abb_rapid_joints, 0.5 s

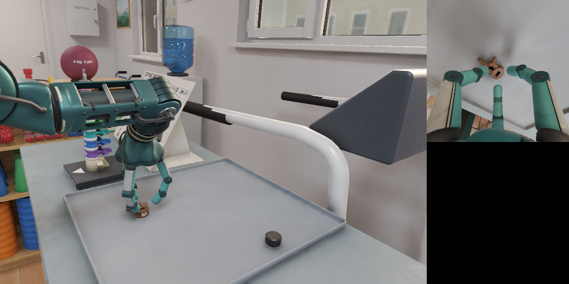R joints -6 21 68 40 -93 85, 482 116 903, 0 0 -100, 21 -98 0, 40, tips 0 -28 152, 25 14 152, -24 14 152. Torso joints 843. Base. Camera 272 -439 1231, 55 77 -31, 82 -57 4
MoveAbsJ [-6.4,21.3,68.0,39.8,-92.8,85.2], vmax, fine, tool0;
g_MoveTo 40.1;
Set_thumb [0.0,-28.5,152.3];
Set_index [24.5,14.2,152.2];
Set_middle [-24.4,14.1,152.1];
Set_torso [843.4];
Set_base [0.0,0.0,0.0];

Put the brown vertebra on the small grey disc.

MoveAbsJ [-7.1,27.2,58.0,36.1,-103.0,65.6], vmax, fine, tool0;
g_MoveTo 39.9;
Set_thumb [0.0,-28.0,152.3];
Set_index [24.1,13.9,152.2];
Set_middle [-24.1,13.9,152.4];
